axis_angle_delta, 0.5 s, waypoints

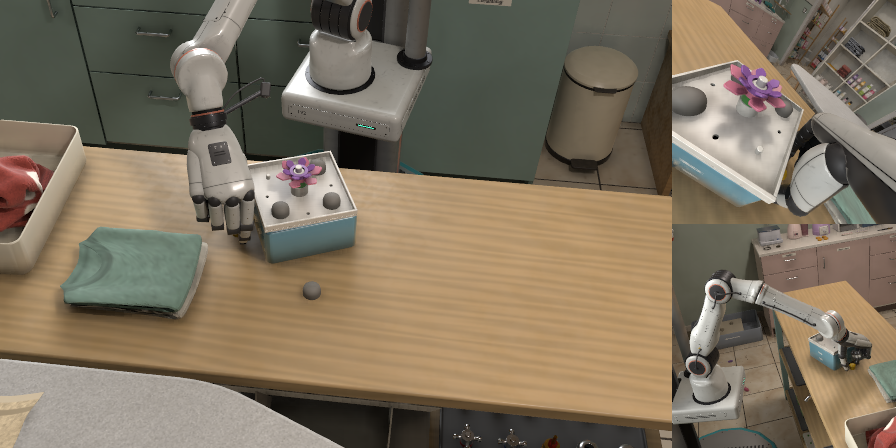R 681 8 23, 0 0 -100, 81 59 -1, 22, tips 21 37 176, 22 97 178, 9 62 105, -14 57 93, -30 56 84. Camera 1607 500 1087, -66 -22 -72, -32 95 1

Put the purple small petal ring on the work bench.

position: -1.0 1.7 10.6; gripper: 3.4; thumb: 0.0 -0.8 0.1; index: 0.0 0.8 0.0; middle: 0.0 0.0 0.0; ring: 0.0 0.0 0.0; little: 0.0 -0.1 0.1
